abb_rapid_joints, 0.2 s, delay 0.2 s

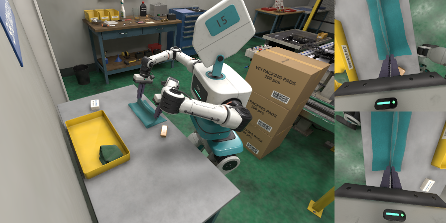R joints 81 78 -78 120 -96 81 -66, 433 -335 892, 24 8 -97, 92 30 25, 5. L joints 108 -4 -101 108 -96 73 41, 346 -111 891, 29 -11 -95, -92 -30 -25, 4. Torso joints 306. Base. Camera 511 767 1636, -20 -76 -62, -98 21 6
T_ROB_R: MoveAbsJ [81.5,77.7,-78.2,119.7,-95.7,80.5,-65.7], vmax, fine, tool0;
T_ROB_R: g_MoveTo 4.9;
T_ROB_L: MoveAbsJ [107.5,-4.4,-101.2,108.0,-95.8,73.2,40.6], vmax, fine, tool0;
T_ROB_L: g_MoveTo 4.0;
Set_torso [306.0];
Set_base [0.0,0.0,0.0];

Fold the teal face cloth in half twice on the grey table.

T_ROB_R: MoveAbsJ [81.5,77.7,-78.3,119.4,-95.7,80.8,-65.9], vmax, fine, tool0;
T_ROB_R: g_MoveTo 6.1;
T_ROB_L: MoveAbsJ [107.6,-4.8,-101.0,107.9,-95.4,73.6,40.8], vmax, fine, tool0;
T_ROB_L: g_MoveTo 0.2;
Set_base [-0.1,0.1,0.0];
